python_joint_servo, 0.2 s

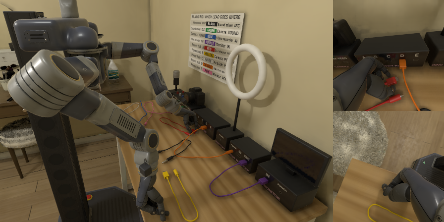R joints 97 95 -140 114 -132 51 50, 252 -495 26, 61 -35 -71, -77 -3 -64, 0, tips 30 55 118, 19 40 121, 6 45 63, -10 43 56, -22 42 51. L joints 2 82 -129 79 -149 54 -27, 546 -41 16, 20 -40 -89, -90 -45 0, 15, tips 15 -26 124, 15 -68 125, 6 -44 75, -10 -40 66, -21 -39 60. Torso joints 578. Base. Camera 131 -900 567, 27 87 -43, 96 -29 0
right.servo_j([1.698, 1.650, -2.449, 1.988, -2.312, 0.885, 0.879])
right.gripper.move(0.000)
right.move_thumb(0.030, 0.055, 0.118)
right.move_index(0.019, 0.040, 0.121)
right.move_middle(0.006, 0.045, 0.063)
right.move_ring(-0.010, 0.043, 0.056)
right.move_little(-0.022, 0.042, 0.051)
left.servo_j([0.036, 1.423, -2.254, 1.383, -2.605, 0.948, -0.464])
left.gripper.move(0.015)
left.move_thumb(0.015, -0.026, 0.124)
left.move_index(0.015, -0.068, 0.125)
left.move_middle(0.006, -0.044, 0.075)
left.move_ring(-0.010, -0.040, 0.066)
left.move_little(-0.021, -0.039, 0.060)
torso.move(0.578)
base.move(0.000, 0.000, 0.000)

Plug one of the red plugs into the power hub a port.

right.move_thumb(0.022, 0.077, 0.105)
right.move_index(0.025, 0.015, 0.102)
right.move_ring(-0.011, 0.043, 0.055)
right.move_little(-0.021, 0.042, 0.051)
left.gripper.move(0.010)
left.move_thumb(0.015, -0.030, 0.124)
left.move_index(0.015, -0.064, 0.125)
